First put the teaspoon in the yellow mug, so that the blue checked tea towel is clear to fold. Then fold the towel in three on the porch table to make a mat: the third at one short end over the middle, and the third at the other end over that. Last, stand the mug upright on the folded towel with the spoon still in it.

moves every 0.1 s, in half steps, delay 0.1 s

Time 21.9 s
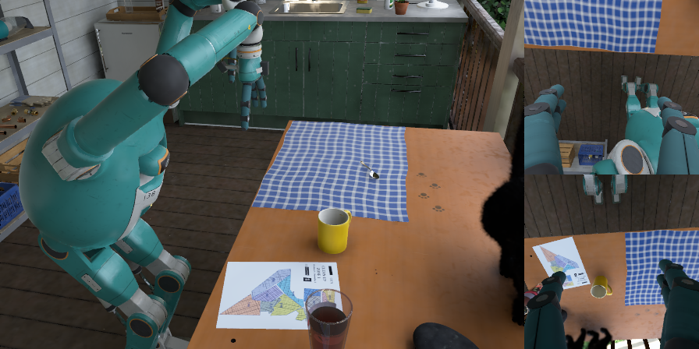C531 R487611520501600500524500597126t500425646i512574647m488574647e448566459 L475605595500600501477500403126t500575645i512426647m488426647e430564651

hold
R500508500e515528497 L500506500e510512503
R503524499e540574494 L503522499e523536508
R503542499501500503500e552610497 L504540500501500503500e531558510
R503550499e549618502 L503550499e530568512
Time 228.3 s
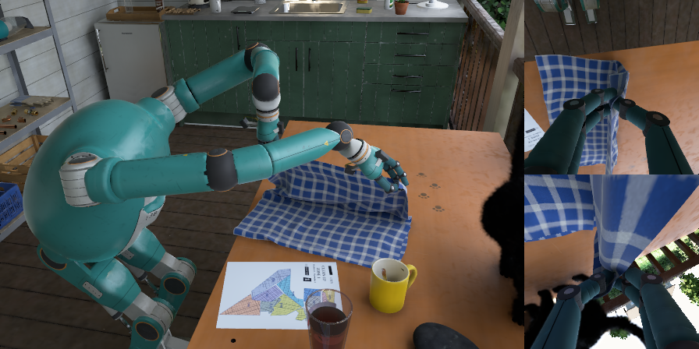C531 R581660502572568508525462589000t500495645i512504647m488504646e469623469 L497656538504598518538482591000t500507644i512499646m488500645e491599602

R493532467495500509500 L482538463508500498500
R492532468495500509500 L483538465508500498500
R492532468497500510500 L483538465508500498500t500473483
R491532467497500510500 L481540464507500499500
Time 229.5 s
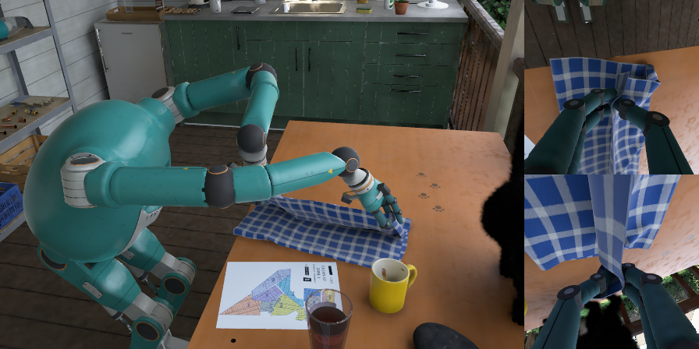C531 R575676486560580505531471591000t500495645i512504647m488504646e468629462 L490676520507595530538470588000t500507644i512499646m488500645e493607575

hold
R503500499
hold
hold
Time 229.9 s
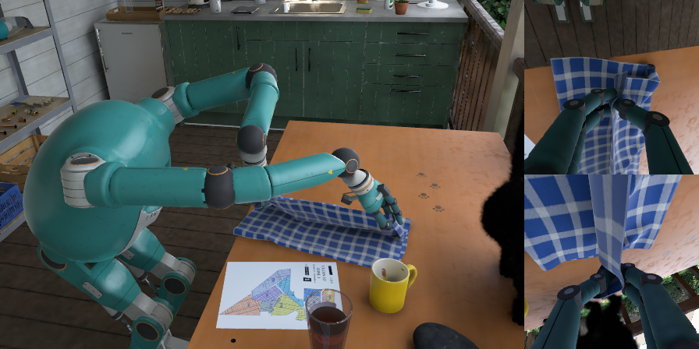C531 R575676486560580505531471591000t500495645i512504647m488504646e468629462 L490676520507595530538470588000t500507644i512499646m488500645e493607575

hold
hold
hold
hold
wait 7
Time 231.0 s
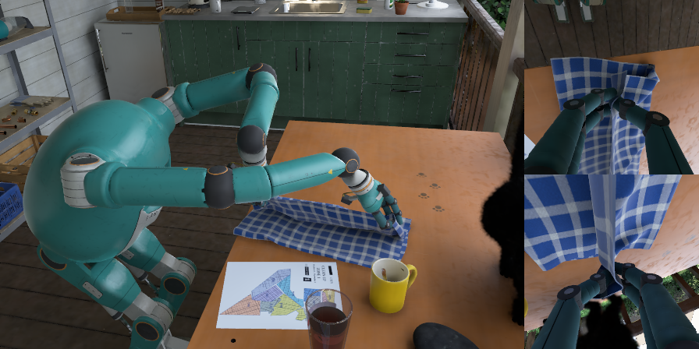C531 R575676486560580505531471591000t500495645i512504647m488504646e468629463 L490676520507595530538470588000t500507644i512499646m488500645e493607575

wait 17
R504494502 L500492509
R506486510499500497500 L503484515497500501500
R509476521501500494500 L509472525493500501500
R511468529501498489500 L515462535492500502500
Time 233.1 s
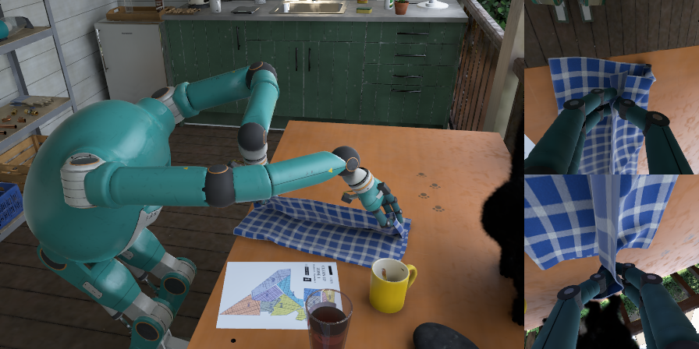C531 R576674488561579504531471591000t500495645i512504647m488504646e469628464 L491673522507596528538471588000t500507644i512499646m488500645e493605580

R511464534501498489500 L517454544490500501500
R513462535502500488500 L518452546489500503500
R514460537504500489500e499480518 L519452549489500503500
R514460537505500487500 L519454549489502503500
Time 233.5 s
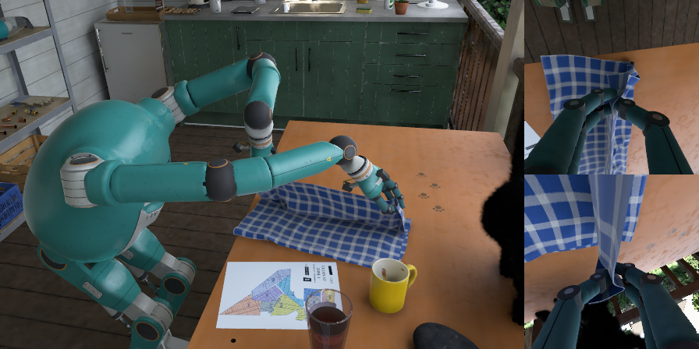C531 R578667495567574506528467590000t500495645i512504647m488504646e469625467 L495664531505598521538479590000t500507644i512499646m488500645e492601595

R516460538505500487500 L520456550489500503500
R515460540505498487500 L522458551489500503500
R515460540506498485500 L522460551487500502500
R513464539508500486500 L523462554487500502500
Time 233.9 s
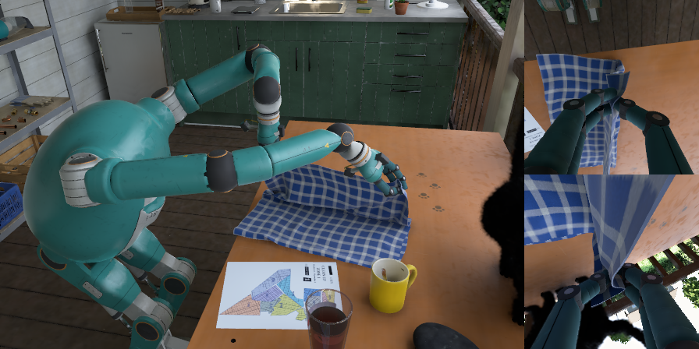C531 R581658503573567509524461589000t500495645i512504647m488504646e469622471 L500655541503599512539488591000t500507644i512499646m488500645e490600610

R514470542509500484500 L524472556490500501500e478496565
R514476542509498484500 L526482557492500502500
R515486540510498485500 L527494558492500502500
R515496540511498483500m500477487 L527504558492500502500
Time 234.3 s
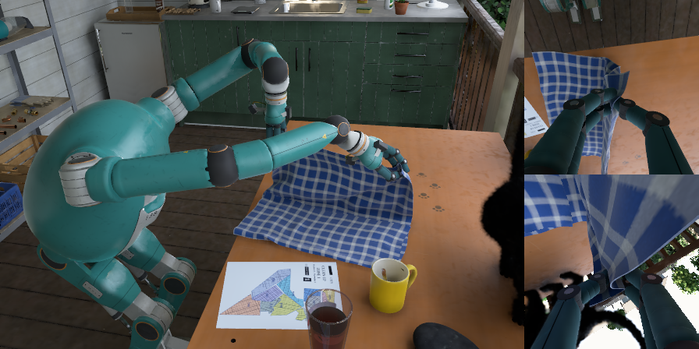C531 R584651512580558514519453586000t500495645i512504647m488503646e469622474 L505649553501600504539496592000t500507644i512499646m488500645e485601624

R516508538510498482500 L525514555
R515514531509498484500 L519520545497500501500
R508512518 L508514523500500500500
R502504501 L497502501504500497500
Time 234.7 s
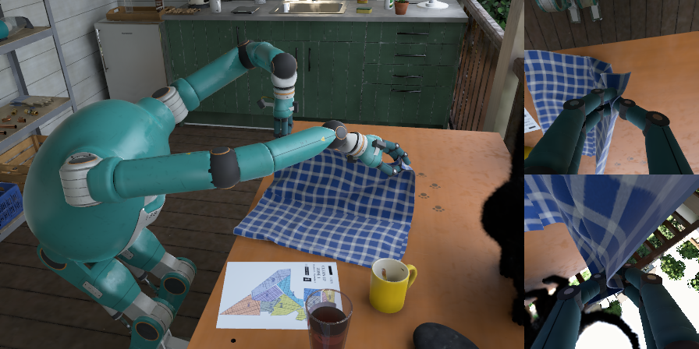C531 R587653520586548519512446583000t500495645i512504647m488503646e470626477 L510653564499600500539500592000t500507644i512499646m488500645e482604632

R495494484498500504500 L484490475506500497500
R491492470494502511500 L476484457508500498500
R491500463491502513500 L473494449510498499500
R490514460490502515500 L473510446510498499500e519484444
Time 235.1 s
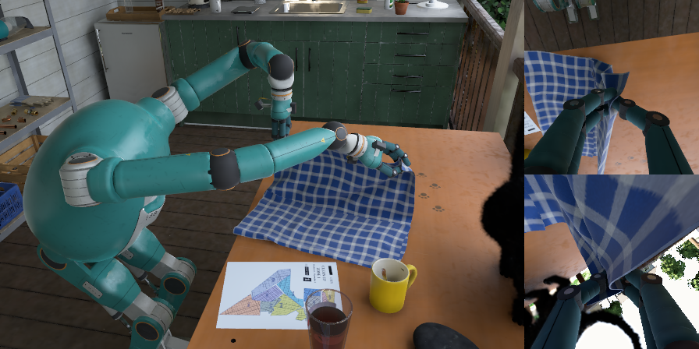C531 R586652516584552517516448584000t500495645i512504647m488503646e470624474 L506651558502600505539495592000t500507644i512499646m488500645e485601624

R489526458490502515500 L473526446511500497500
R489532458490500515500 L473536449513500498500
R488538459490500515500e501500489 L475542450513500498500
R489540458490502515500 L476544453513500498500
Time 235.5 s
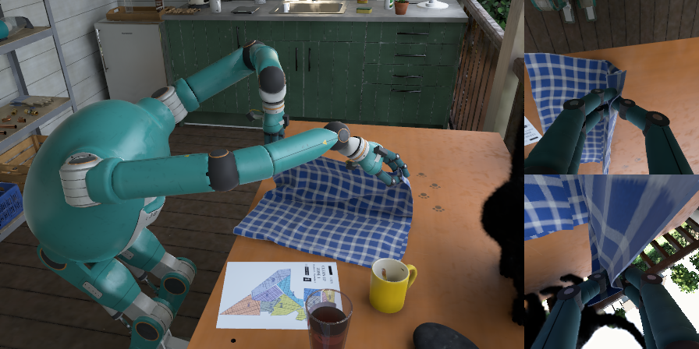C531 R583658508577562512521456587000t500495645i512504647m488503646e469624471 L501656547504599514539486591000t500507644i512499646m488500645e490600610

R487538457490502515500 L476546453510500499500
R487542457491500516500 L476548453510500499500
R487542457494500515500 L476548453508500498500
R486544456495500513500 L476546453507500499500
